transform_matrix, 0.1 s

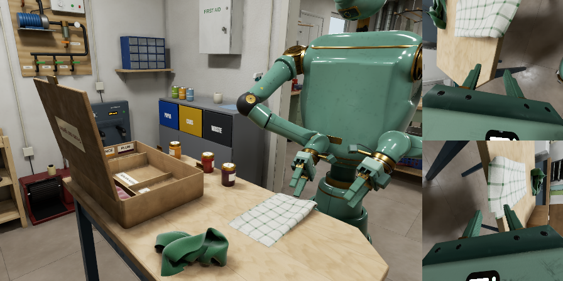R 355 -18 14, 80 13 -59, 59 0 80, 48. L 362 159 51, 64 -24 -73, -75 0 -66, 50. Base. Camera 1127 390 438, -65 -70 -30, -73 68 1
right matrix: -0.105 0.593 0.798 0.355 0.991 -0.002 0.132 -0.018 0.080 0.805 -0.588 0.014; gripper: 0.048
left matrix: -0.159 -0.749 0.644 0.362 -0.970 -0.002 -0.241 0.159 0.182 -0.663 -0.726 0.051; gripper: 0.050
base: 0.000 0.000 0.000

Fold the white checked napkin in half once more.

right matrix: -0.117 0.562 0.819 0.353 0.990 -0.001 0.142 -0.017 0.081 0.827 -0.556 0.013
left matrix: -0.159 -0.749 0.644 0.363 -0.971 -0.001 -0.241 0.160 0.181 -0.663 -0.726 0.051
